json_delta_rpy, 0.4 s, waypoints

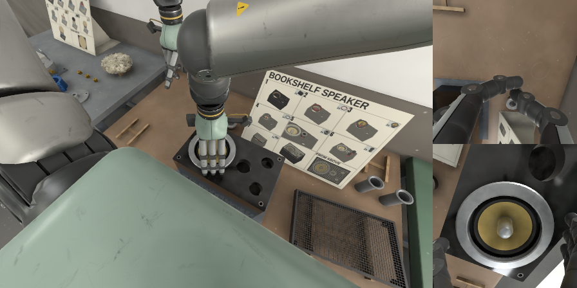R 315 177 183, 0 0 -100, -83 -56 0, 126, tips 0 -86 138, 23 85 140, 0 85 140, -23 85 141. L 485 409 253, -1 0 -100, 100 1 -1, 28, tips 0 16 146, 23 13 137, 0 -29 147, -23 -103 128. Base. Camera 112 39 586, 45 27 -85, 52 -85 0

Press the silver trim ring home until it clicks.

{"right": {"position": {"x": -0.7, "y": 0.1, "z": 3.7}, "thumb": {"thumb_x": 0.0, "thumb_y": 0.0, "thumb_z": 1.0}, "index": {"index_x": 0.0, "index_y": -4.0, "index_z": 3.0}, "middle": {"middle_x": 0.0, "middle_y": -3.0, "middle_z": 2.0}, "ring": {"ring_x": 0.0, "ring_y": -5.0, "ring_z": 3.0}}, "left": {"position": {"x": 0.1, "y": 0.1, "z": -0.1}, "grip": 0.21, "thumb": {"thumb_x": 0.0, "thumb_y": -0.4, "thumb_z": -0.1}, "index": {"index_x": 0.0, "index_y": 0.8, "index_z": -0.5}, "middle": {"middle_x": 0.0, "middle_y": -0.3, "middle_z": 0.8}, "ring": {"ring_x": 0.0, "ring_y": 0.5, "ring_z": 0.8}}, "base": {"forward": 0.2, "left": 0.1, "turn_left": 0.0}}
